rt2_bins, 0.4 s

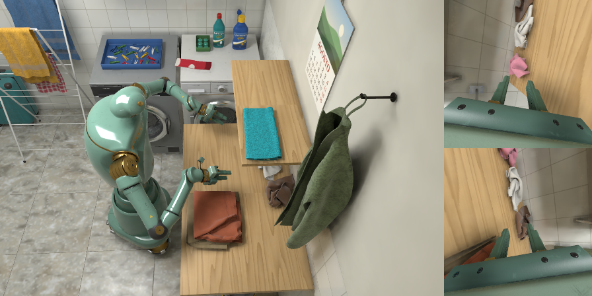R 555 -177 994, 87 25 -42, 42 5 91, 36. L 560 202 993, 87 -25 -42, -42 4 -91, 36. Base. Camera 427 -1101 2450, 6 60 -80, 100 -6 3

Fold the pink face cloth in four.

0 128 128 128 128 128 128 171 134 122 122 98 145 160 177 128 128 128
